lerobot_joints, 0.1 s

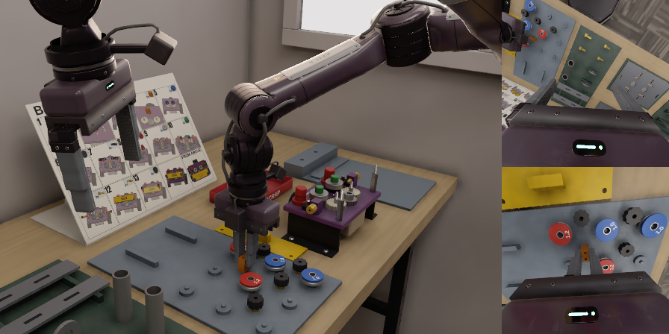R joints 81 3 -113 58 -65 4 58, 540 -23 30, 0 0 -100, -100 1 0, 14. L joints 132 43 -137 90 -71 37 152, 524 287 304, -4 -14 -99, -36 92 -12, 110. Torso joints 846. Base. Camera 85 652 541, 51 -77 -38, -82 -57 3
{"right_j1.pos": 80.8, "right_j2.pos": 3.2, "right_j3.pos": -112.9, "right_j4.pos": 57.6, "right_j5.pos": -65.3, "right_j6.pos": 4.1, "right_j7.pos": 57.7, "right_grip.pos": 12, "left_j1.pos": 132.4, "left_j2.pos": 42.8, "left_j3.pos": -136.8, "left_j4.pos": 90.1, "left_j5.pos": -70.7, "left_j6.pos": 37.0, "left_j7.pos": 152.1, "left_grip.pos": 100, "t1.pos": 846.3, "forward.pos": 0.0, "left.pos": 0.0, "turn_left.pos": 0.0}

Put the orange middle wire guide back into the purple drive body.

{"right_j1.pos": 83.7, "right_j2.pos": 5.5, "right_j3.pos": -110.9, "right_j4.pos": 61.9, "right_j5.pos": -68.0, "right_j6.pos": 4.1, "right_j7.pos": 58.9, "right_grip.pos": 8, "left_j1.pos": 132.4, "left_j2.pos": 42.8, "left_j3.pos": -136.7, "left_j4.pos": 90.2, "left_j5.pos": -70.8, "left_j6.pos": 36.9, "left_j7.pos": 152.2, "left_grip.pos": 100, "t1.pos": 846.4, "forward.pos": 0.0, "left.pos": 0.1, "turn_left.pos": 0.0}
